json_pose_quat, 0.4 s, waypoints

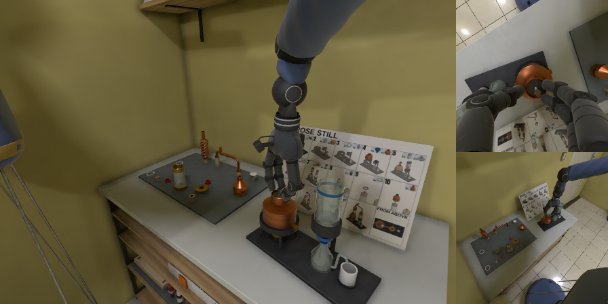R 609 -477 186, 3 5 -100, 54 84 6, 32, tips 0 -26 176, 15 28 178, -15 29 178. Base. Camera 102 -747 535, 68 62 -38, 65 -75 -5
{"arm": {"position": [0.609, -0.477, 0.186], "rotation": [0.006, 0.281, 0.959, 0.028], "gripper": 0.032, "thumb": [0.000, -0.026, 0.176], "index": [0.015, 0.028, 0.178], "middle": [-0.015, 0.029, 0.178]}, "base": [0.000, 0.000, 0.000]}

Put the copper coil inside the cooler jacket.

{"arm": {"position": [0.610, -0.477, 0.188], "gripper": 0.031, "thumb": [0.000, -0.027, 0.176], "index": [0.015, 0.027, 0.178], "middle": [-0.015, 0.027, 0.178]}, "base": [0.001, -0.001, 0.000]}
